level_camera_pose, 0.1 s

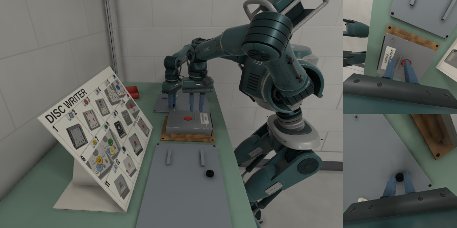R -1 433 974, -1 100 0, -51 -1 -86, 20. L 93 351 749, 1 100 -1, -100 1 -3, 24. Base. Camera 448, -1 45 89, 100 1 0
R500608494499600500449499414020 L523588437501600499400501497024 B500500500

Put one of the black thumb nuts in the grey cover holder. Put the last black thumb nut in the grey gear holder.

R500608494499600500449499414011 L523588442500600500400500507024
